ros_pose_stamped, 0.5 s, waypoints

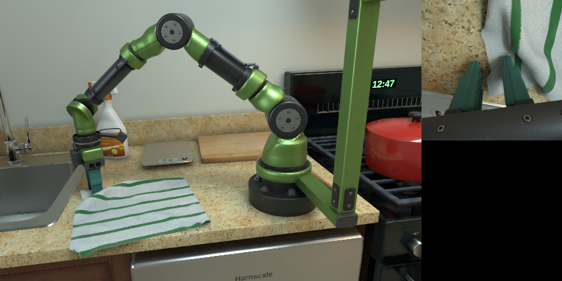R 479 -139 18, 0 0 -100, -41 91 0, 28. Camera 271 681 394, -13 -94 -31, -99 15 -4
pose: {position: {x: 0.4794, y: -0.1394, z: 0.0178}, orientation: {x: 0.209, y: -0.978, z: 0.001, w: 0.001}}
gripper: {position: 0.0280}

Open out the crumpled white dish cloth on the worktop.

pose: {position: {x: 0.4791, y: -0.1397, z: 0.0126}, orientation: {x: 0.208, y: -0.978, z: 0.002, w: 0.000}}
gripper: {position: 0.0230}
